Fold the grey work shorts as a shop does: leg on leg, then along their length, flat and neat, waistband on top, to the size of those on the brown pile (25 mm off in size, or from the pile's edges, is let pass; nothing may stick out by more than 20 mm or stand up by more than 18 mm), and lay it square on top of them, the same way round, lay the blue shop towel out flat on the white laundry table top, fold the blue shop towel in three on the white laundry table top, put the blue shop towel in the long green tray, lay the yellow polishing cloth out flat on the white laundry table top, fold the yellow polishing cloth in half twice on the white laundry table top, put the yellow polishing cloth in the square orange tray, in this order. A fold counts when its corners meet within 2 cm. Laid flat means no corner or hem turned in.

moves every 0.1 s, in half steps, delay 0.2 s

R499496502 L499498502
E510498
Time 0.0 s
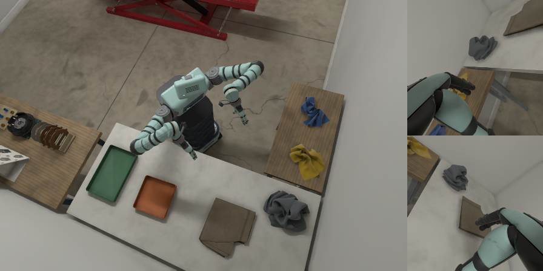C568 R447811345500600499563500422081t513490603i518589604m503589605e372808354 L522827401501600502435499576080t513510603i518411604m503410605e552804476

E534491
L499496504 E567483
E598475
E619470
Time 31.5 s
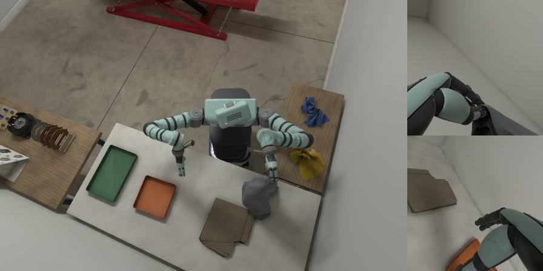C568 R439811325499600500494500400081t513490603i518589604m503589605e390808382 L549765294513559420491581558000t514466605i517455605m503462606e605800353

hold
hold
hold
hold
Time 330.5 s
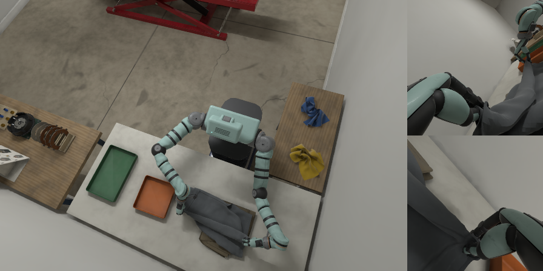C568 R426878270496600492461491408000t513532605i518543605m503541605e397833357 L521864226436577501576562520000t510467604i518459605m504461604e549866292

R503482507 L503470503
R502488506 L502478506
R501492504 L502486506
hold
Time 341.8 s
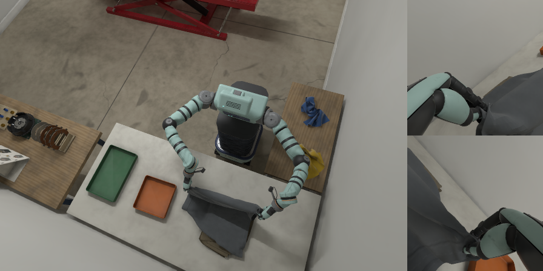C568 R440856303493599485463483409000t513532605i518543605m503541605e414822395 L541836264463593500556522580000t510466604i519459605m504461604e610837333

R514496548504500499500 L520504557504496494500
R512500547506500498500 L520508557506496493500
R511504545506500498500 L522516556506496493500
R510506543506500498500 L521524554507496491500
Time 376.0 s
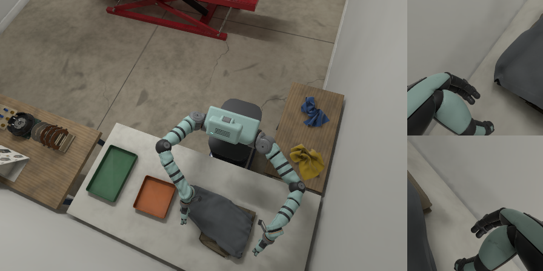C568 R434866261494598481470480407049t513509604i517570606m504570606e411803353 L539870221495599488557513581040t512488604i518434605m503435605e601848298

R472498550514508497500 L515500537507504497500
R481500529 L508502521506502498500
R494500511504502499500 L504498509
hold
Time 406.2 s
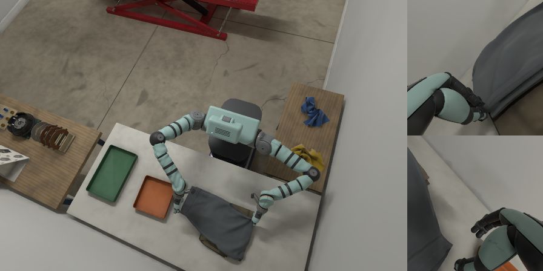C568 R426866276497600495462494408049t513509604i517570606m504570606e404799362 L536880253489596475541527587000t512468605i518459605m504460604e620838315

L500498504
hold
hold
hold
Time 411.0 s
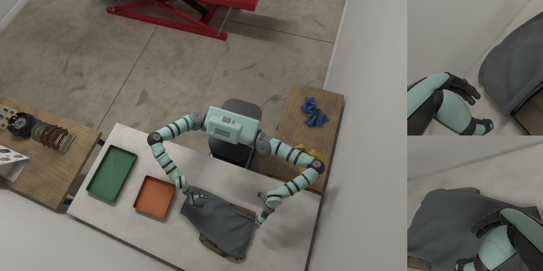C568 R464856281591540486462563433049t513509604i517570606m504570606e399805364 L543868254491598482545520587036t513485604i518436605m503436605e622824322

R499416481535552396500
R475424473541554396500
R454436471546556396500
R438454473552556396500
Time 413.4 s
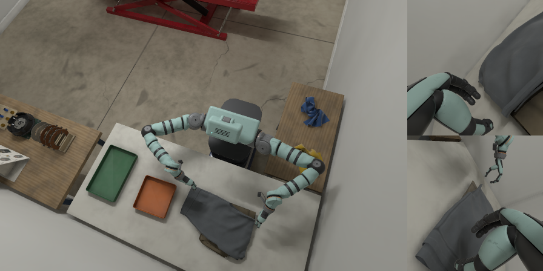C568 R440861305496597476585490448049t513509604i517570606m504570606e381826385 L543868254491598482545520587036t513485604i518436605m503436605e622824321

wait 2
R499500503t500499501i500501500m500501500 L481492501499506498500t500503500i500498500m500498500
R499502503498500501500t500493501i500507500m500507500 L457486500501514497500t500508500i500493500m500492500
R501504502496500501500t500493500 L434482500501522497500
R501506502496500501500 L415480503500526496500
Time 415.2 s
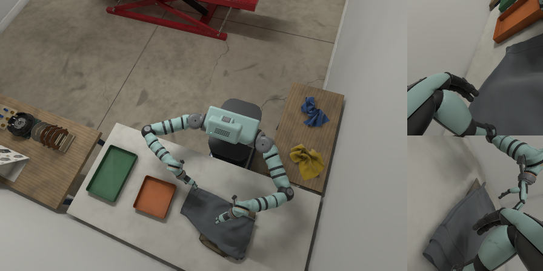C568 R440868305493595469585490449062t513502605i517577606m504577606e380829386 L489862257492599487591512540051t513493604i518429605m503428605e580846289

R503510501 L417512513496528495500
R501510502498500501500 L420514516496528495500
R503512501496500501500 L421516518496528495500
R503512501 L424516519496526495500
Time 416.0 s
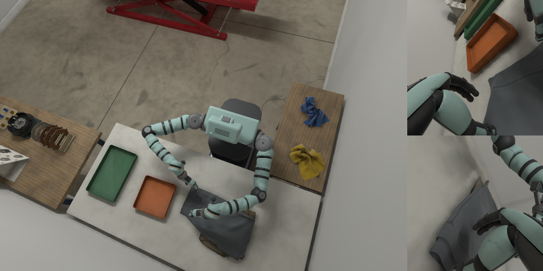C568 R440874305492594465585488449063t513502605i517577606m504577606e379832387 L453869263496599486600504498051t513493604i518429605m503428605e543848288

R502512499 L437522527497508497500
R502514499 L440524523499508496500
R504514499 L452524519499508496500
R504514500 L465524516499508496500
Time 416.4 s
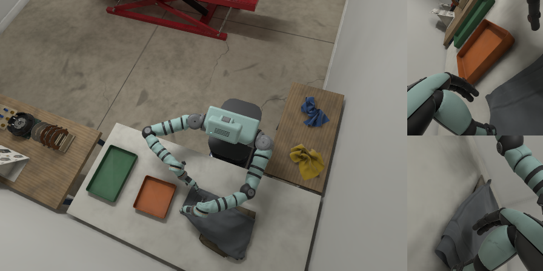C568 R440878305492593465585488449063t513502605i517577606m504577606e379834386 L438874269498599485599500487051t513493604i518429605m503428605e527847294

R503514501 L476524511497506497500
R503512501 L484524508
R502512499 L490526506
R502512499 L496524506
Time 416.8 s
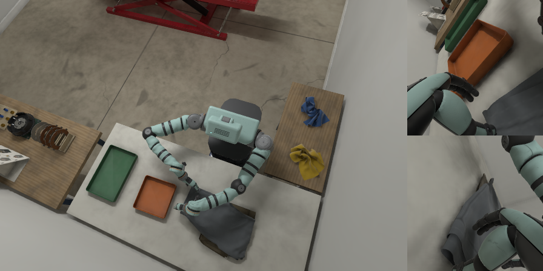C568 R440882304492593465585488449063t513502605i517577606m504577606e379836386 L429880272501599484598496481051t513493604i518429605m503428605e516846300

R503510501 L501518504
R505506502 L503512503
L503506503
hold
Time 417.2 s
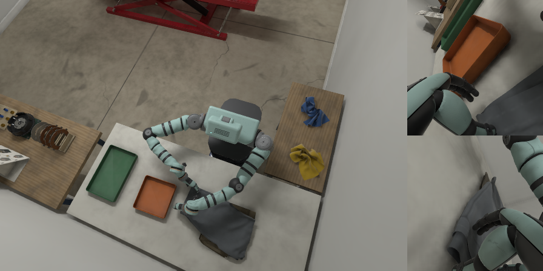C568 R440885304492593465585488449063t513502605i517577606m504577606e379838386 L427886273501599484598496481051t513493604i518429605m503428605e514849302

hold
hold
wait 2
R504496500 L508496503
hold
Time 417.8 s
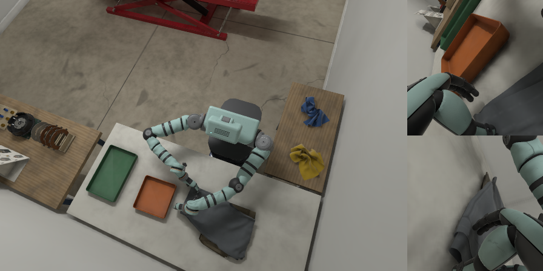C568 R440885304492593465585488449063t513502605i517577606m504577606e379838385 L427887273500599484598496481051t513493604i518429605m503428605e514850303

R504498500
hold
hold
R503500501 L504498505
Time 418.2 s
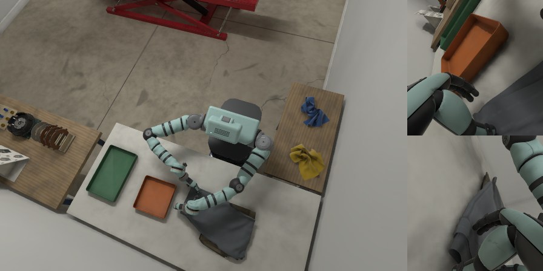C568 R441886304492593465585488449063t513502605i517577606m504577606e379838385 L427887273500599484598496481051t513493604i518429605m503428605e515850302

R502506499 L506502504
R501510497 L505506502
R501512497 L508510503
R501512497 L508512503
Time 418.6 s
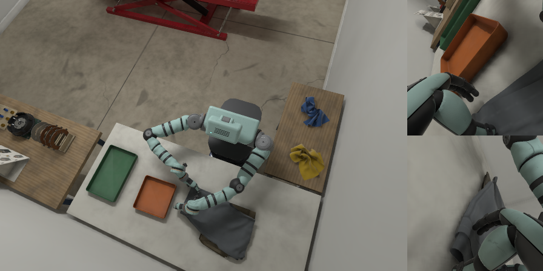C568 R441887304492593465585488449063t513502605i517577606m504577606e379839385 L428888273500599484598496481051t513493604i518429605m503428605e515850302

R501510497 L508512503
R502506499 L506508504
R503504501 L506504504
hold
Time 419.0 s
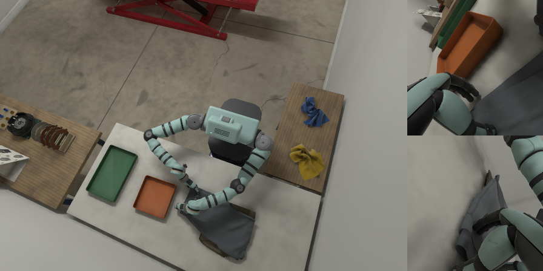C568 R440890303492593465585488449063t513502604i517577606m504577606e379841384 L428891273500599484598496481051t513492604i518429605m503428605e516853302

L503500501t501501500
Rt501501500i501500500
hold
R500502500498500501500t501503500i500499499m500497499 Lt501496500i500504500m500503500
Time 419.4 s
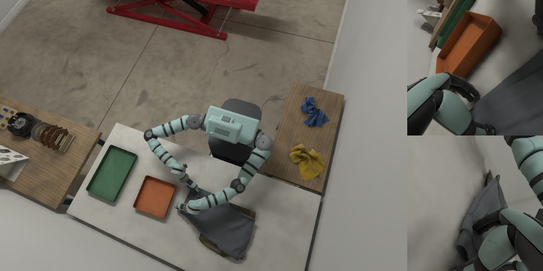C568 R440890303492593465585488449063t512502604i517577606m504577606e380841384 L428891273501599484598496481051t512492604i518429605m503428605e516853302

Rt501506500i500496499m500495499 Lt501494500i500506500m500505500
R502500499i500495500m500495500 Lm500505500
Rt501506500i500493500m500495500 Li500505500m500505500
Rt501506500i500493500m500495500 Lt501495500i500504500m500505500
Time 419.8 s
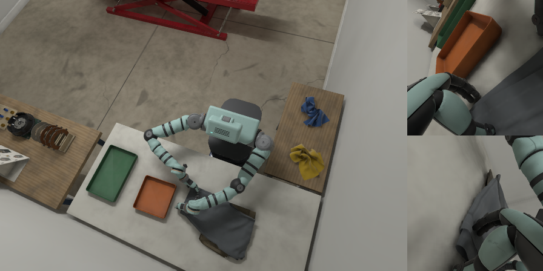C568 R440890303491593464585489449058t512503604i518574605m504573605e379841384 L429891273501599484598496481046t512491604i518433605m503432605e516853302

R503500501t501506500m500495500 Li500504500m500505500
Rt501506500i500495500m500495500 Lt501495500i500504500m500505500
Rt501506500i500495500m500495500 Lt501495500i500504500m500505500
Ri500495500m500495500 Li500504500m500505500
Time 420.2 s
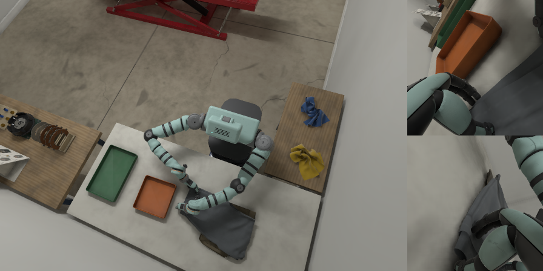C568 R440890303491593464585489449047t512508604i518569605m504567605e380841384 L429891273501599484598496481038t512489604i518438605m503438605e516853302

Rt501505500i500495500m500495500 Lt501495500i500503500m500505500
Rt501505500m500495500 Lt501494500i500504500m500505500
Ri500495500m500495500 Lm500505500
Rt501504500m500495500 Lt501494500i500504500m500505500
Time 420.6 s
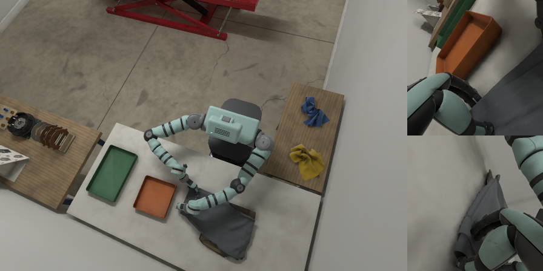C568 R440890303492593464585488449038t512513604i517565605m504561605e379841384 L429891273501599484598496481032t512488604i518442605m503443605e516853302

Rt500504500i500495500m500495500 Lt501494500i500504500m500506500
Rt500504500i500495500m500495500 Lt501494500i500504500m500506499
Rt500504500i500495500m499495500 Lt501498500i500504500m500506499
Rt500504500i500494500m499495500 Li500504500m500506500
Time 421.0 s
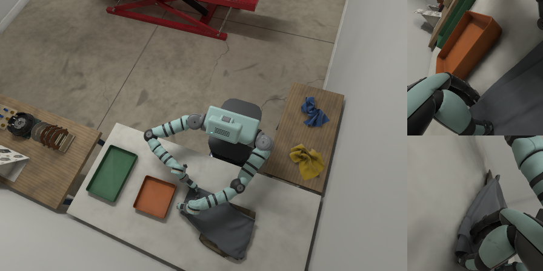C568 R440890303492593464585488449029t513517604i517563605m504555605e379841384 L429891273501599483598496481025t512486605i518447605m503449606e516853302

Rt500504500i500494500m500495500 Li500505500m500505500
Rt500504500i501493499m500495500 Li500505500m500506500
Rt500504500i501498499m500495500 Li500505500m500506499
Rt500504500m500495500 Li500506500m500506499
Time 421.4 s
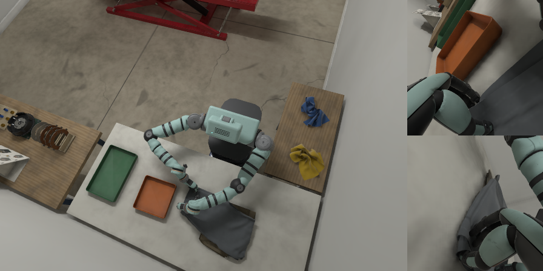C568 R440890303492593464585488449021t513521604i517561606m503549605e379841384 L428891273501599483598496481021t511487605i518451605m503455606e516853302

Rt500504500m500494500 Li500506500m500505500
Rt500504500i500499500m500494499 Li500507498
Rt500504500i500499500m500493499 Lt502490499i499506498m501502499
Rt500505500i500500501 Lt503475495i498512495m501507496
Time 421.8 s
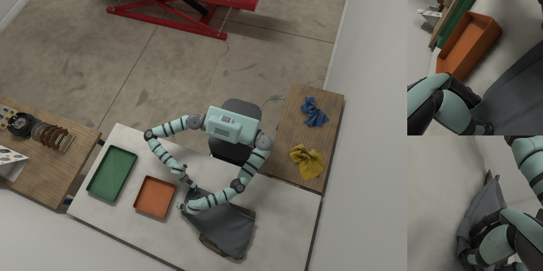C568 R440890303492593464585488449015t512525604i518561605m503544606e379841384 L428891273501599484598496481016t511487605i518457606m503460606e516853302

Rt500505500i501500500m501498499 Lt504464488i497517490m501511493
Rt500506500 Lt505462485i497519488m502512493
Rt500506500i500501500 Lt505463485
Rt500507500
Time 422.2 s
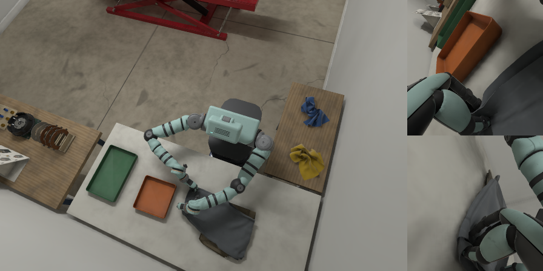C568 R440890303492593464585488449010t512529605i518560606m503543607e379841384 L429891273501599483598496481003t511480604i517465603m504464604e516853302

Rt500507500 Lt505463484m501509494
Rt500509499 Lt506463483i497518488
Rt501513496i500493499m500494497
Rt503527489i500483496m501487494
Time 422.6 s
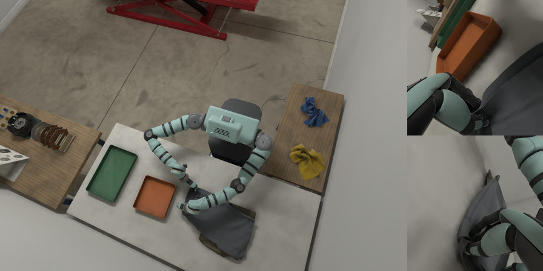C568 R440890303492593464585488449008t512533606i517561606m504544607e379841384 L429891273501599483598496481002t511479604i517465603m504464605e516853302

Rt505537480i500476492m501483491 Lm501510493
Rt505537479i499479492m503482491
Ri499482492
Lt506463483
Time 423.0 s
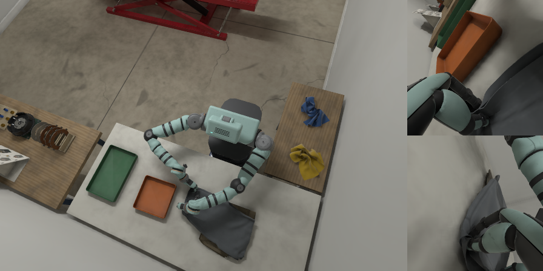C568 R440890303492593464585488449000t513539605i518552604m502544607e379841384 L429891273501599483598496481002t511478604i517464603m504464605e516853302

Rm503482490
hold
R503496501 L503496501
R503488503 L504486500
R505476502 L506474500
R504464500 L507462502
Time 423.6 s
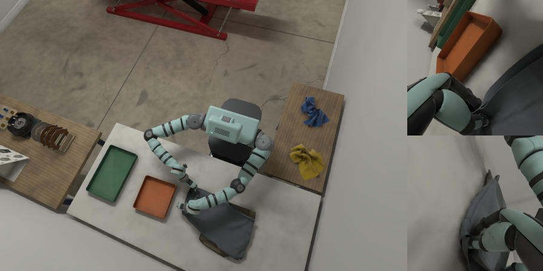C568 R440890303491593464585488449000t514540605i518552604m502543608e379841384 L429891273501599483598496481002t511478604i517464603m504464605e516853302

R507458502 L510456503501502502500
R507456502499500498500 L511456500
R504456500499500496500 L512456498501500504500
R503460501498498494500 L510456498501500508500
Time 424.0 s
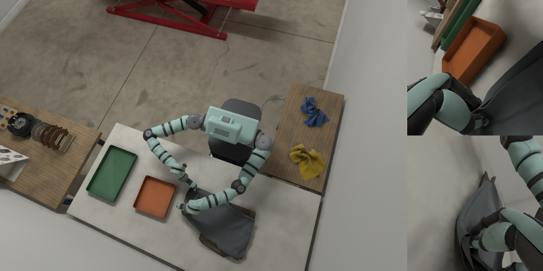C568 R441883302492593464585488449000t515541604i518552604m502543608e380837384 L429884273500599484598497481001t512478604i517464603m504463605e517850300

R506462500496496495500 L511456496502502510500e513484490
R509462501496498495500 L511456496502502510500
R511460500497498493500 L511456496502502510500
R512460498497496493500t503533480 L514460497504502509500
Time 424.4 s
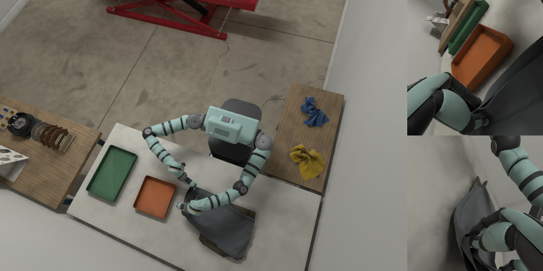C568 R441875302495592462586484451000t515541604i518552604m502543608e379834385 L431876272495599485598502480001t512477604i517464603m504463605e520847298

R509466496496498495500 L513466495503500507500
R510474498496498495500 L509472496500500506500
R509482501 L508480499500500504500
hold
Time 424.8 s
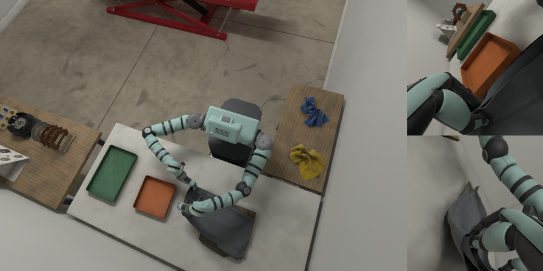C568 R443867301500591459586479453000t515541604i518552604m502543607e380832385 L433868271489598487597508479001t512477604i517463603m504463605e524845296

L504494500
hold
hold
R509484501499500498500 L510484498500500504500
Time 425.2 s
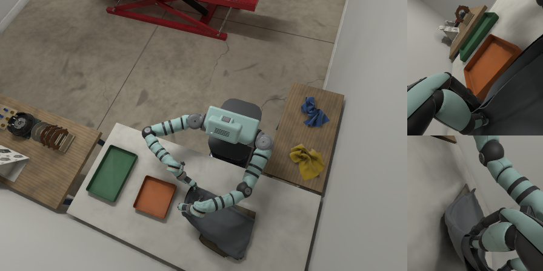C568 R444865301502591459586477454000t515541604i518552604m502543608e380832385 L433866271487598487597510479001t512477604i517463603m504463605e525845295

R516468498496498495500 L519468495498498507500
R528454494495498493500e507488484 L528454489498496507500
R532448490493496492500 L533444485497496510500
R534446487493496492500 L537442484496496512500
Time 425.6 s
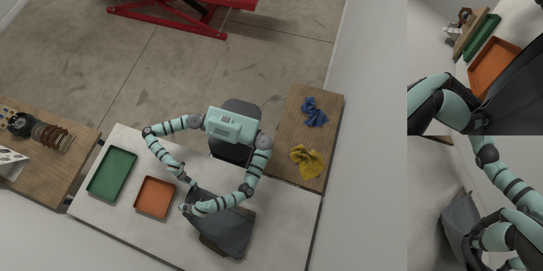C568 R446861300505590457586474455000t515541604i518552604m502543608e380831385 L435862270484598486597513480001t512477604i517463604m504463605e527845294

R535448486495496491500 L537444484495496510500
R535446484492496490500 L536444482495496510500
R537446484492496490500 L536442482498496511500
R539446485493496492500 L538442483498496511500
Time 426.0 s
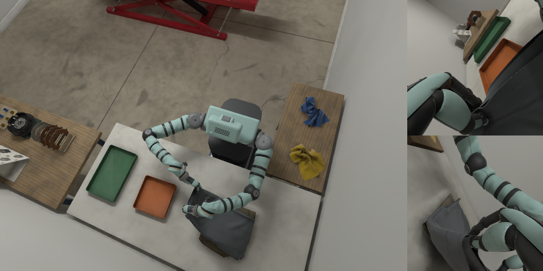C568 R453849296511587453585467459000t515541604i518552604m502543607e382829380 L442850266477596482597520483001t512477604i518463604m504463605e535842291

R540446487493496492500 L541442484495496510500
R538448487492496490500 L543444483495496510500
R540448487492496490500 L543446483496496512500
R539448485493496492500 L543450483495496510500
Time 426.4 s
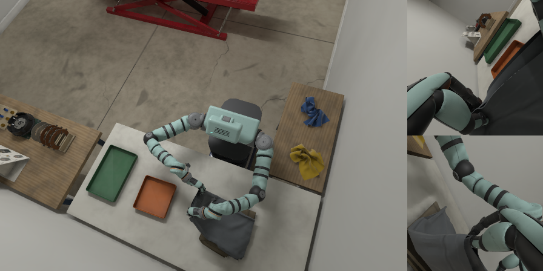C568 R461838292518584448584459464000t515541604i518552604m502543607e385827373 L450839262470593479595527486001t512477604i518463604m504463605e542839288

R542448486493496492500e522484468 L545452483495496510500
R542450488493496492500 L545450484495498510500
R542452486493498494500 L545448484495498508500
R542450488493498494500 L547448484495498508500
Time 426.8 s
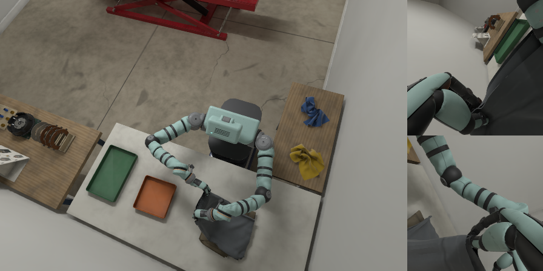C568 R469828288525580445582453469000t515541604i518552604m502542607e389823367 L459829258463590476593535488001t512477604i518463604m504463605e549837287

R546452491493496492500 L550452485495498508500
R549454487493496492500 L549454483495498508500
R548456486493498494500 L548456481493498509500
R546456486493498494500 L549456483494498511500
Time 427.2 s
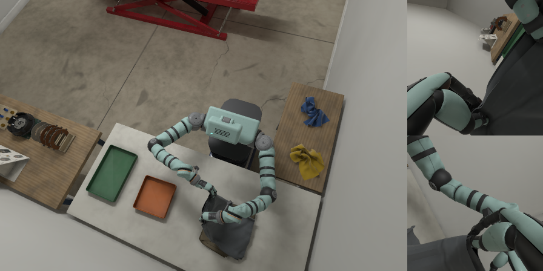C568 R478818284530576442581448473000t515541604i518552604m502542607e395820360 L469819254458586472591540488001t512477604i518463604m504463605e556835286

R546456486493496494500 L550456485495500508500
R550458485493496494500 L551456482495500508500
R552460484493498492500 L551456482495498508500
R552460484493498492500 L553458482495498508500
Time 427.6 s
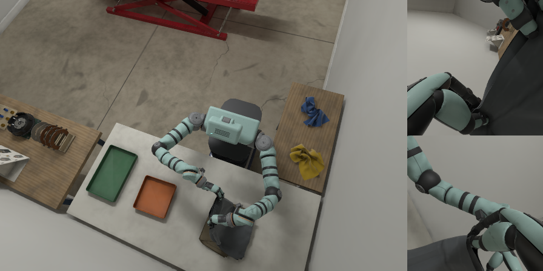C568 R488809280534572440579444477000t515541604i518552604m502542607e403817353 L479810249453582469588546487001t512477604i518463604m504463605e562833286

R551460487493496494500 L551460482493498509500
R541468490493498494500 L539468485495498508500
R530478495 L526478490498498505500
R514488499 L511488496
